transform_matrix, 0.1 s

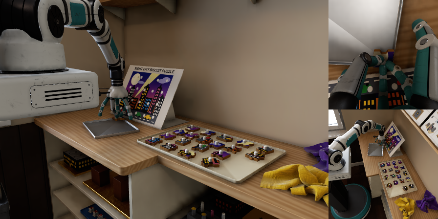R 542 524 34, -1 0 -100, 87 49 -1, 7, tips 0 -11 145, 88 -29 145, 7 10 146, -7 10 146, -89 -29 145. Base. Camera -81 -649 371, 60 77 -23, 79 -62 0
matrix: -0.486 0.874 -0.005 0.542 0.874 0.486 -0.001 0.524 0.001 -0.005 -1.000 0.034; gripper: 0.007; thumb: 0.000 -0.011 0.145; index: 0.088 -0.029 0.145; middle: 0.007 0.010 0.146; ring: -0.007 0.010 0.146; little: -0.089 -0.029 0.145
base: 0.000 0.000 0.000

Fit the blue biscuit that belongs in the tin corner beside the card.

matrix: -0.486 0.874 -0.006 0.543 0.874 0.486 -0.002 0.523 0.001 -0.006 -1.000 0.030; gripper: 0.000; thumb: 0.000 -0.003 0.141; index: 0.089 -0.029 0.145; middle: 0.000 0.003 0.141; ring: 0.000 0.004 0.141
